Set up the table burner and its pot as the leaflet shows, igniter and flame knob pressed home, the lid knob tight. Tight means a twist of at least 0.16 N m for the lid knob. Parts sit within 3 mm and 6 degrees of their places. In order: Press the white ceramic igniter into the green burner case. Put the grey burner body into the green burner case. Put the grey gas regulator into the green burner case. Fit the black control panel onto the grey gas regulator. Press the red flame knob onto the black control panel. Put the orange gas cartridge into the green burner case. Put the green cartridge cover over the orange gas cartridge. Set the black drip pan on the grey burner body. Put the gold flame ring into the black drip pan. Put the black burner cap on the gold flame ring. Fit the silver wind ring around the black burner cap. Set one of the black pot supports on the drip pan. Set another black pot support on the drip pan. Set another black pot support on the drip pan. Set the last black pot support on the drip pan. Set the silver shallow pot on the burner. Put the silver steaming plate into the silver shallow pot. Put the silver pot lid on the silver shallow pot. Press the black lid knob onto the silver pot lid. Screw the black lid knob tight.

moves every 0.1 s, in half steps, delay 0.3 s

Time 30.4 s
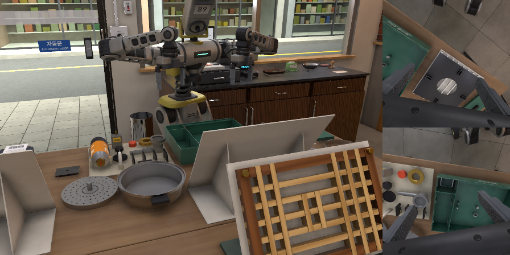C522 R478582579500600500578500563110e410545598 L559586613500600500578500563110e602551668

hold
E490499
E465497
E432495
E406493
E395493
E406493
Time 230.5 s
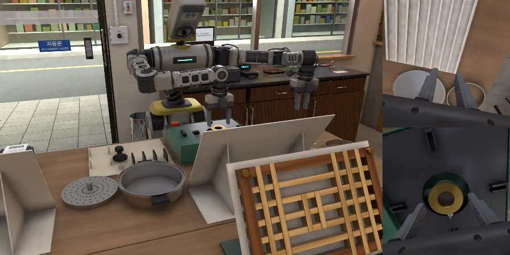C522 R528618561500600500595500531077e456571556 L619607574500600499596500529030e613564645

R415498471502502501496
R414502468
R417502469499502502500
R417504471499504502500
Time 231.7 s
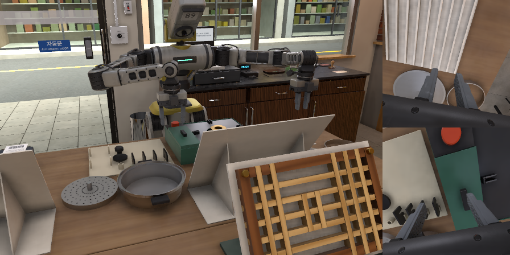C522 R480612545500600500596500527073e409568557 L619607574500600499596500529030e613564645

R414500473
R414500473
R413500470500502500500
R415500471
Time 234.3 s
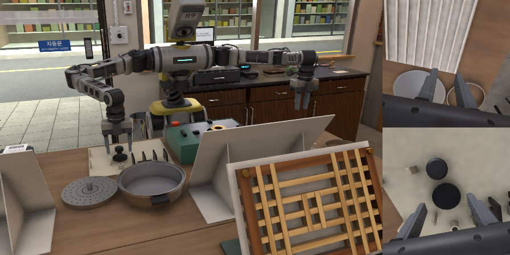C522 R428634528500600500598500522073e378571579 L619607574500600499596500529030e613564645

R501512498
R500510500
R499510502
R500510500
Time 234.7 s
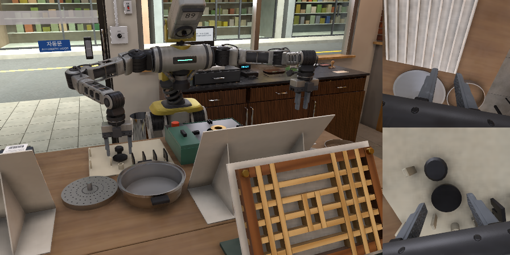C522 R428637528500600500598500521073e378572579 L619607574500600499596500529030e613564645

R500512500
R500512500
R500510500
R500508500
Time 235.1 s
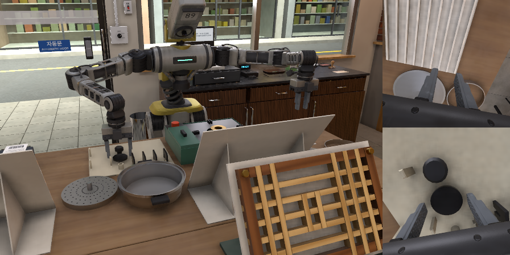C522 R428639528500600500598500521073e378572579 L619607574500600499596500529030e613564645

hold
hold
hold
R500500500500500500496
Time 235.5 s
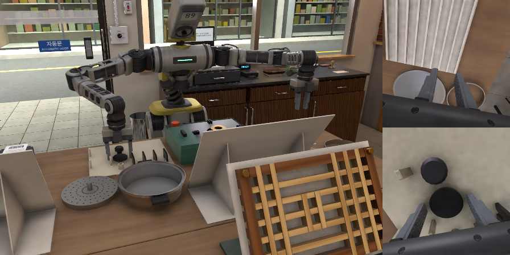C522 R428641528500600500598500521073e378573579 L619607574500600499596500529030e613564645

hold
R500500500500500500496
hold
R500500500500500500496
hold
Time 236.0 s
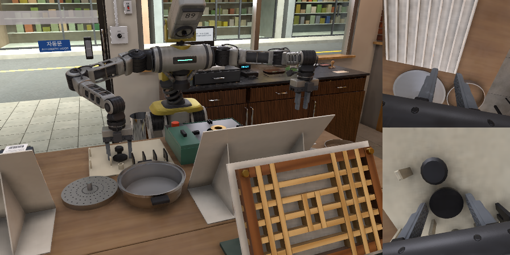C522 R428641528500600500598500521065e378573579 L619607574500600499596500529030e613564645

R500500500500500500496
hold
R500500500500500500496
hold
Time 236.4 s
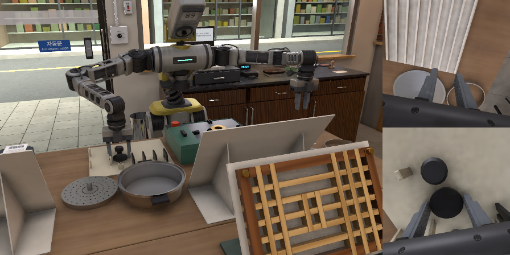C522 R428641528500600500598500521061e378573579 L619607574500600499596500529030e613564645

R500500500500500500496
R500500500500500500505
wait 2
R500484500
R500466500
R500446500
R500430500e496474501
R499416502
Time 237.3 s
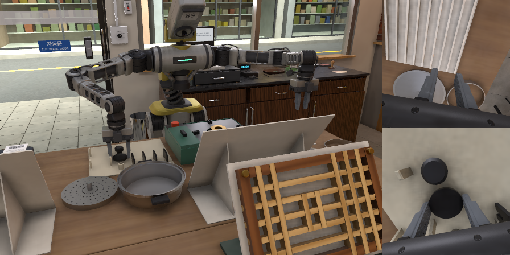C522 R428640528500600500598500521057e378573579 L619607574500600499596500529030e613564645

R499410504
R511420506
R528438505
R549462510
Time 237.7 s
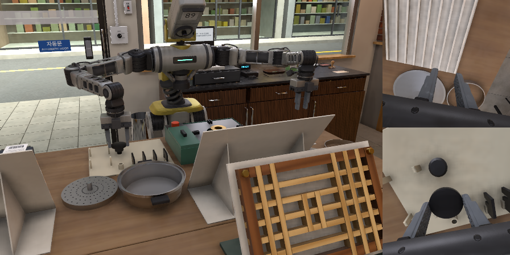C522 R428628528500600500598500521057e377568579 L619607574500600499596500529030e613564645

R568482518500498500500
R579496528
R584498533
R586498534
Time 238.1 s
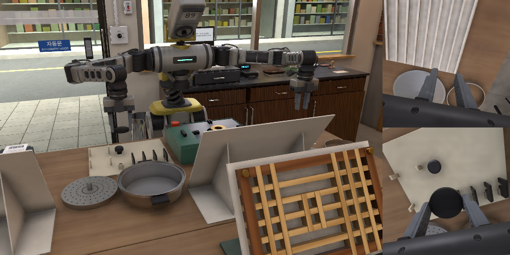C522 R433612529500600500598500521057e379565576 L619607574500600499596500529030e613564645

R586498532
R589500531500498500500e557500459
R589502531
R588502532
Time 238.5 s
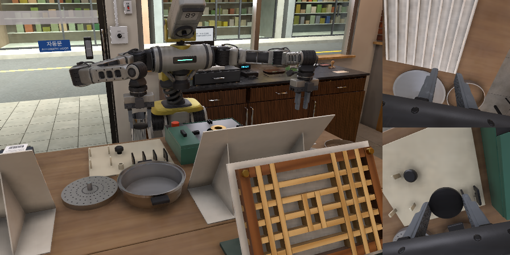C522 R451611536500600500598500522057e388567568 L619607574500600499596500529030e613564645

R587502530
R586500527
R584500525
R585498523501498498500
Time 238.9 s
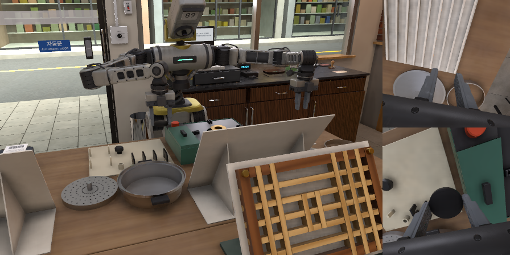C522 R468611542499600500597501523057e402568560 L619607574500600499596500529030e613563645

R587496524
R586498527
R586500532498498499500
R587502530
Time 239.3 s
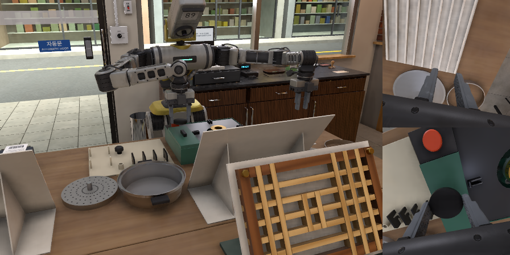C522 R490611548500600500597500523057e419568554 L619607574500600499596500529030e613563645

R590502527
R590502529
R584502531
R562508524
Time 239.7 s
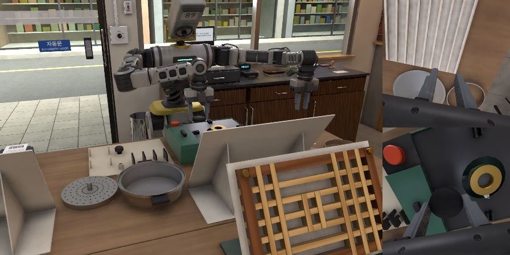C522 R506611554500600500597500524057e438568552 L619607574500600499596500529030e613563645

R534518513500498500500
R511524504
R504522501
R500512500
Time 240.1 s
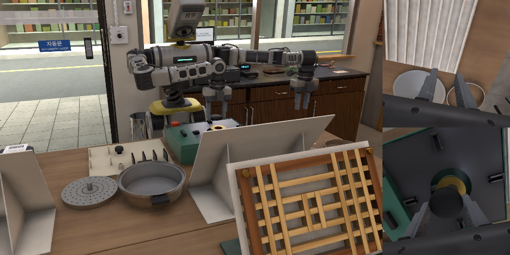C522 R526612561500600500597501524057e455567555 L619607574500600499596500529030e613563645

R500504500
hold
hold
hold
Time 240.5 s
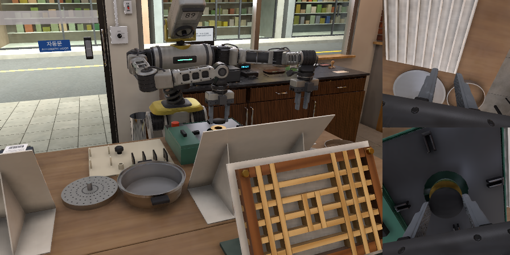C522 R528617561499600500597501525057e457569556 L619607574500600499596500529030e613563645

R499502502
R498504499
R498506499501502498500
R499508497
R500506500
R500504500
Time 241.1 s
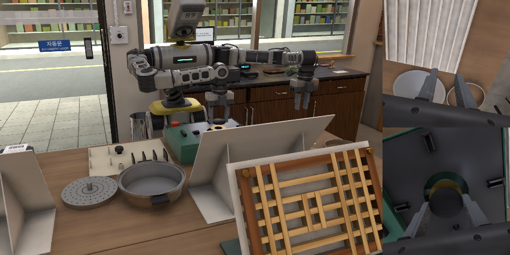C522 R528617562500600500597501525057e456570556 L619607574500600499596500529030e613563645

R500504500
R500506500
R500506500
R500506500
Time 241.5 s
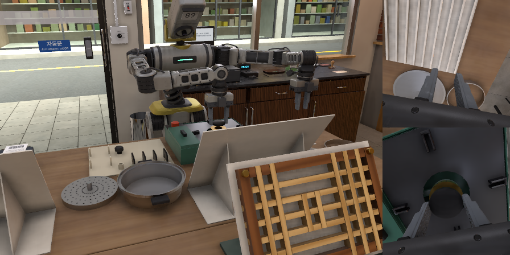C522 R528619561500600500597500524057e456571556 L619607574500600499596500529030e613563645

R500504500
R500504500
R502504501
R502506501
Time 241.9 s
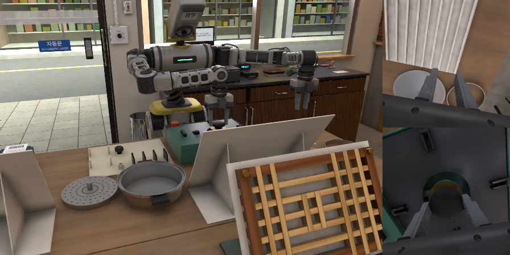C522 R528620561500600500597500524057e456571556 L619607574500600499596500529030e613563645

R500506500
R498506499
R500504500
R499504502
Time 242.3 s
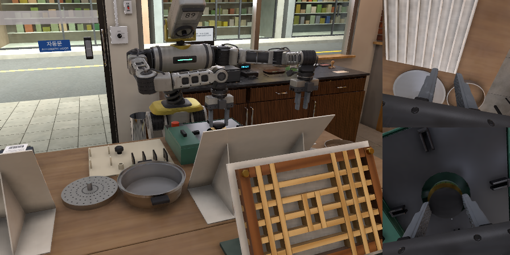C522 R528621561500600500597500524057e456572556 L619607574500600499596500529030e613563645

R499504502
R500504500
R501504498
R501504498
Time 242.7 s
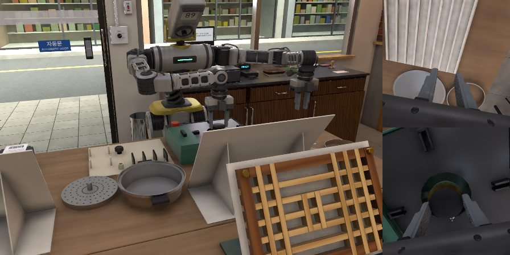C522 R528622561500600500597500524057e456572556 L619607574500600499596500529030e613563645

R500504500
R500506500
R500500500
hold
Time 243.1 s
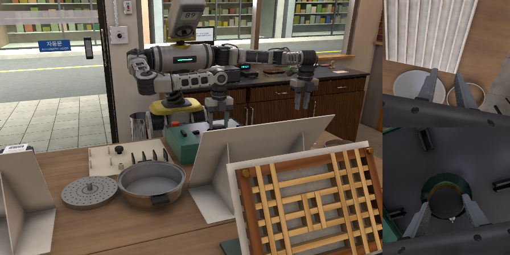C522 R528623561500600500597500524057e456573556 L619607574500600499596500529030e613563645

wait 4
R500500500500500500514
R500500500500500500511
hold
hold
hold
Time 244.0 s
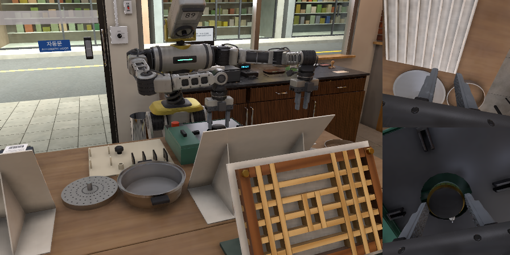C522 R528623561500600500597500524071e456573556 L619607574500600499596500529030e613563645

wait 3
R500486500
R500470500
R498452499
R492440499
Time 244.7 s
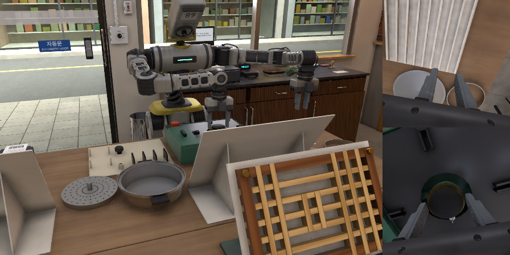C522 R528623561500600500597500524068e456573556 L619607574500600499596500529030e613563645

R480442496500498500500
R464454493500498500496
R443472488e444472486
R425486486499498502496
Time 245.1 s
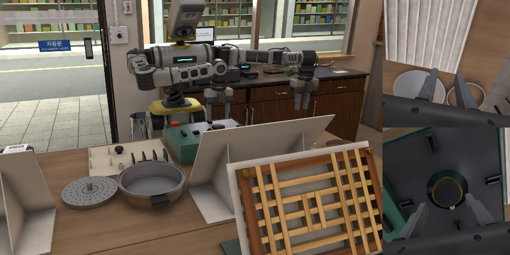C522 R527613561500600500597500524068e455568555 L619607574500600499596500529030e613563645

R416496486
R416500486502498501496
R417500484
R415500483500498500496
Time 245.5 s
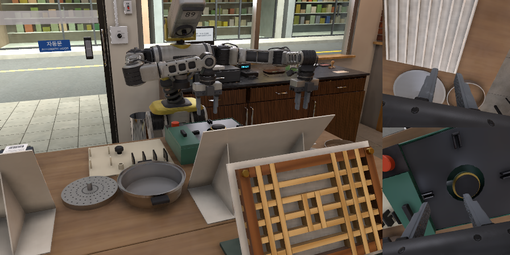C522 R515606559500600499597500526061e444563553 L619607574500600499596500529030e613563646

R414500485
R416500486499498502496
R416500486
R414502487502498501496
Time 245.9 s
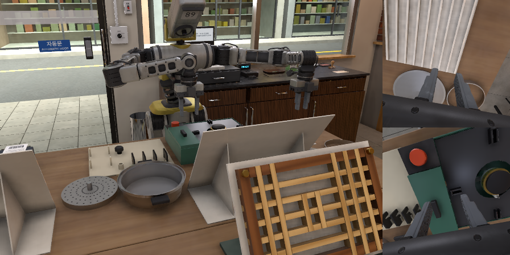C522 R497606555501600500596499527053e425564553 L619607574500600499596500529030e613563646

R413502485
R413500483500498500496
R415500483
R414502485499498502496
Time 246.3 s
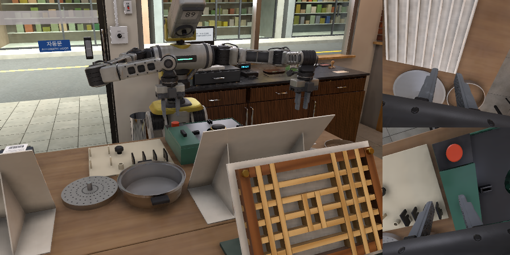C522 R478606552501600500596500528045e407564557 L619607574500600499596500529030e613563646

R424502488
R440500491501500503496
R460500494
R477500495500500500496
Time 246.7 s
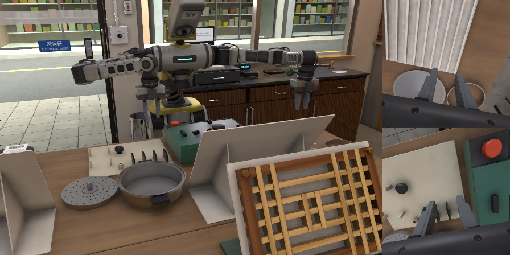C522 R457607549500600499595500530037e390564567 L619607574500600499596500529030e613563646

R489500496
hold
hold
hold
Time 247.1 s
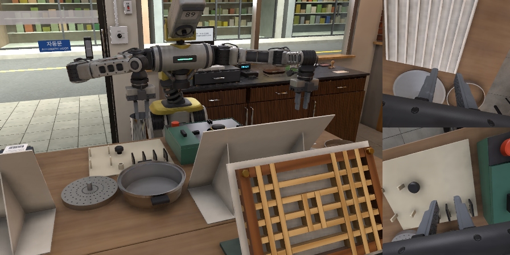C522 R449607547500600500595500530029e383564573 L619607574500600499596500529030e613563646

B504500500
R500500500500500500503 B517500500
B532500500
R504502495502500501495 B542500500
B542500500
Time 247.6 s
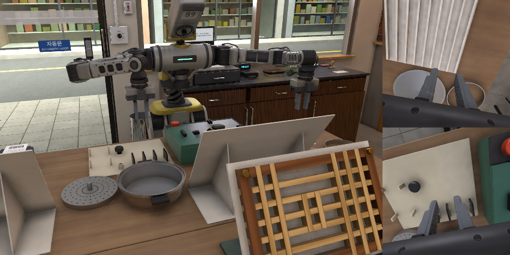C522 R449606546500600500595500530029e382564573 L619607573500600499596500529030e613563645

R499500502 B532500500
B516500500
hold
hold
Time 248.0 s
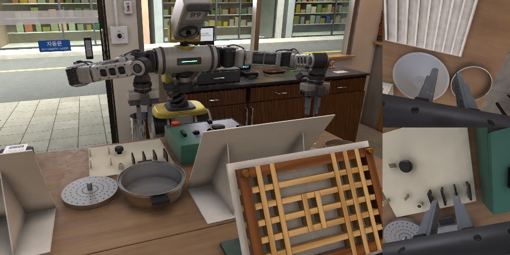C522 R455607529500600500595500530026e388564557 L624607556500600500596500529030e618563630

hold
hold
R501500498
hold
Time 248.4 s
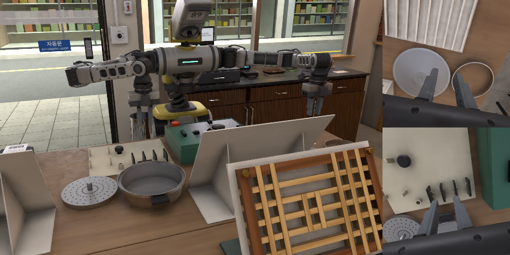C522 R455607528500600500595500530026e389564553 L625607555500600499596500529030e620563626

hold
L504502499500504500490
L509506499500510500500
L513510500500518500500
L517514499500524500500
L521516498500528500500
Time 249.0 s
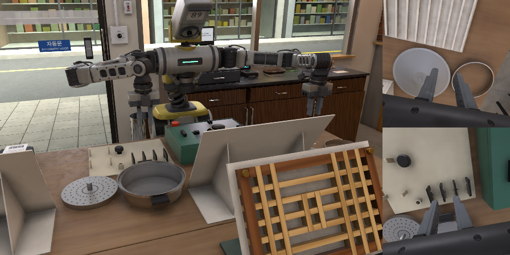C522 R455607528500600500595500530026e389564554 L625607555500600499596500528022e620563626

L522518497500532500500
L522518497501532498500
L521516498501532498500
L521516498500532500500
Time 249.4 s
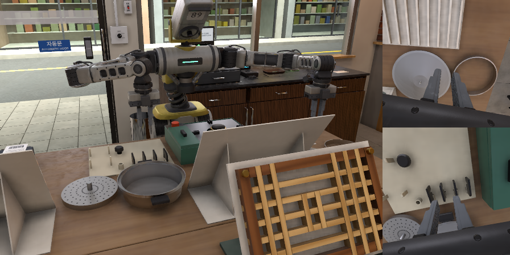C522 R455607528500600500595500530026e389564554 L628609554500600499599501514020e619564626

L524518497500532500500
L526520498500532500500
L525524500500532500500
L523526499500532500500
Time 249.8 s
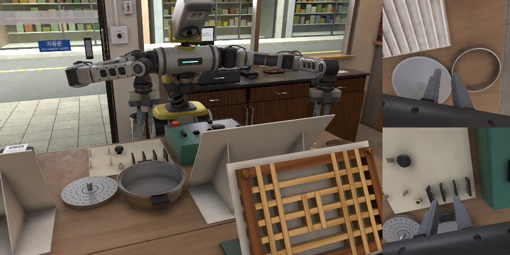C522 R455607528500600500595500530026e389564554 L633613554500600500599500490020e619565624

L517528499501530498500
L511528499501520498500
L506528500500510500500
L504530501
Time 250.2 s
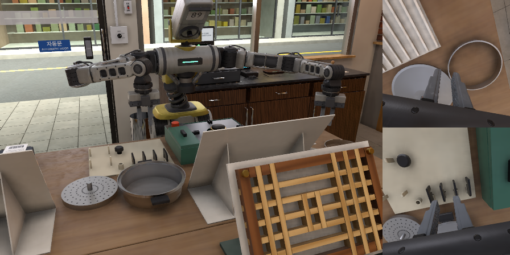C522 R455607528500600500595500530026e389564554 L639618553499600500594501466020e618566622

L502532501
L501524498
L500514500
L500506500
